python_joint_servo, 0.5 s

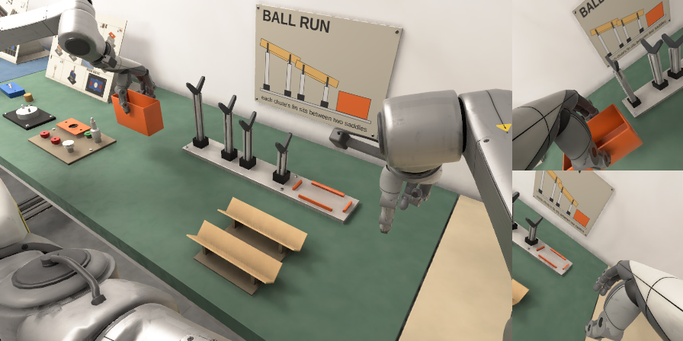R joints 79 106 -68 111 -86 60 -152, 528 -409 993, 0 0 -100, 100 3 0, 54, tips 13 16 134, 26 86 135, 7 86 135, -11 44 71. L joints 65 82 -43 115 -107 80 -128, 570 301 956, 1 1 -100, -100 -5 -1, 53, tips 13 -14 134, 24 -82 135, 7 -83 135, -11 -83 131. Torso joints 562. Base. Camera 41 -498 1387, 65 49 -58, 61 -79 1
right.servo_j([1.386, 1.843, -1.186, 1.941, -1.508, 1.049, -2.661])
right.gripper.move(0.054)
right.move_thumb(0.013, 0.016, 0.134)
right.move_index(0.026, 0.086, 0.135)
right.move_middle(0.007, 0.086, 0.135)
right.move_ring(-0.011, 0.044, 0.071)
left.servo_j([1.134, 1.440, -0.752, 2.002, -1.870, 1.388, -2.239])
left.gripper.move(0.053)
left.move_thumb(0.013, -0.014, 0.134)
left.move_index(0.024, -0.082, 0.135)
left.move_middle(0.007, -0.083, 0.135)
left.move_ring(-0.011, -0.083, 0.131)
torso.move(0.562)
base.move(0.000, 0.000, 0.000)

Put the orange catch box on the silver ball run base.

right.servo_j([1.386, 1.844, -1.186, 1.942, -1.508, 1.048, -2.661])
right.gripper.move(0.055)
right.move_thumb(0.012, 0.016, 0.134)
right.move_index(0.025, 0.087, 0.135)
right.move_middle(0.007, 0.087, 0.135)
left.servo_j([1.293, 1.217, -0.795, 2.084, -1.924, 1.594, -2.029])
left.gripper.move(0.038)
left.move_thumb(0.014, -0.039, 0.130)
left.move_index(0.023, -0.069, 0.133)
left.move_middle(0.007, -0.075, 0.134)
left.move_ring(-0.011, -0.079, 0.130)
